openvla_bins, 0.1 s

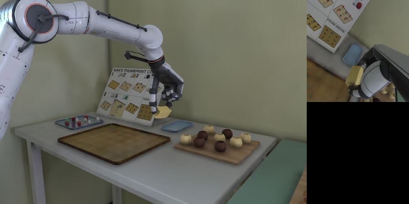R 34 26 1010, -6 99 10, 62 -4 78, 45, tips 22 20 176, 21 110 178, 9 62 104, -14 57 92, -31 55 84. Base. Camera 343, -1 -98 -19

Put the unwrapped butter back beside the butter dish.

138 125 145 131 128 127 56 128 128 128 128 128 128 128 128 128 128 128 128 128 128 128 128 128 128
